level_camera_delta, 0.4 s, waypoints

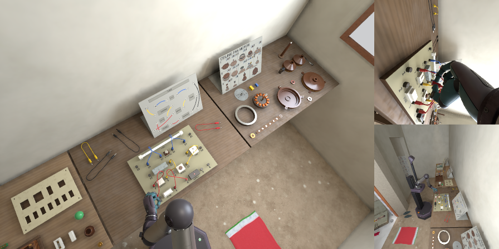R -57 1210 91, 50 64 59, -72 -8 69, 1, tips 19 34 107, 21 54 109, 6 45 62, -11 43 56, -22 42 51. Base. Camera 1323, 8 91 40, 100 -9 0

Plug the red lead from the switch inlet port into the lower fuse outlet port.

R519524502524500478499t500505496i500491494m500500501r500500500l500500500 B500500500
